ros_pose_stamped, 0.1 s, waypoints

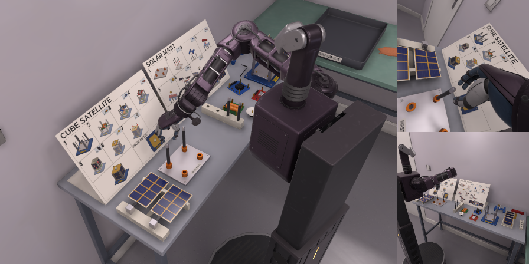R 401 159 159, 1 0 -100, 57 82 1, 25, tips 12 21 105, 20 58 105, 5 58 106, -8 34 55, -18 33 50. Base. Camera -336 673 1099, 52 -46 -71, -66 -75 0
pose: {position: {x: 0.4012, y: 0.1590, z: 0.1594}, orientation: {x: 0.297, y: 0.955, z: 0.002, w: 0.002}}
gripper: {position: 0.0251}
thumb: {thumb_x: 0.0121, thumb_y: 0.0207, thumb_z: 0.1048}
index: {index_x: 0.0202, index_y: 0.0585, index_z: 0.1053}
middle: {middle_x: 0.0053, middle_y: 0.0583, middle_z: 0.1055}
ring: {ring_x: -0.0084, ring_y: 0.0337, ring_z: 0.0555}
little: {little_x: -0.0179, little_y: 0.0327, little_z: 0.0497}
base: {forward: 0.0000, left: 0.0000, turn_left: 0.000}

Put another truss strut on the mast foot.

pose: {position: {x: 0.4120, y: 0.0614, z: 0.1844}, orientation: {x: 0.249, y: 0.968, z: 0.000, w: 0.000}}
gripper: {position: 0.0262}
thumb: {thumb_x: 0.0121, thumb_y: 0.0208, thumb_z: 0.1048}
index: {index_x: 0.0203, index_y: 0.0589, index_z: 0.1051}
middle: {middle_x: 0.0053, middle_y: 0.0580, middle_z: 0.1056}
ring: {ring_x: -0.0085, ring_y: 0.0341, ring_z: 0.0549}
little: {little_x: -0.0173, little_y: 0.0325, little_z: 0.0495}
